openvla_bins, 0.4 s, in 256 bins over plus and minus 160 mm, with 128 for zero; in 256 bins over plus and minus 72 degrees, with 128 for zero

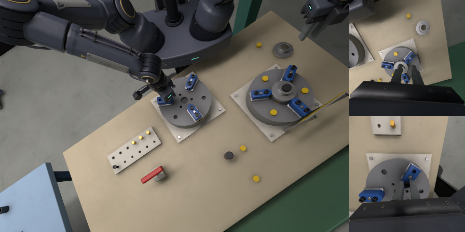R -30 -81 704, 20 28 94, -61 -71 34, 16. L 409 -249 496, 18 29 94, 97 -18 -13, 24. Base. Camera 763, -19 -29 -94

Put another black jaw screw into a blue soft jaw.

128 128 128 146 153 214 0 128 128 128 128 128 128 57 128 128 128
